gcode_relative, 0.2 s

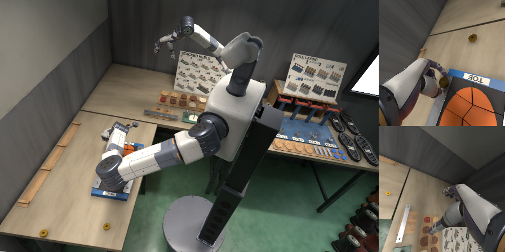R 538 -317 432, 0 0 -100, 100 0 0, 96, tips 15 -12 123, 21 106 124, 4 106 125, -13 107 122, -28 104 102. L 576 113 52, 0 -1 -100, -93 37 0, 14, tips 2 -27 125, 27 -67 125, 7 -45 70, -10 -42 63, -22 -41 56. Camera -39 786 1066, 22 -70 -68, -89 -43 16

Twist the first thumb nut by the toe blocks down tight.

T2 G91 G1 X0.0 Y0.0 Z0.0 A0.0 B0.0 C0.0 S19.9
T2 M100 (thumb) 7.9 -0.2 0.3
T2 M100 (index) -6.2 0.9 0.1
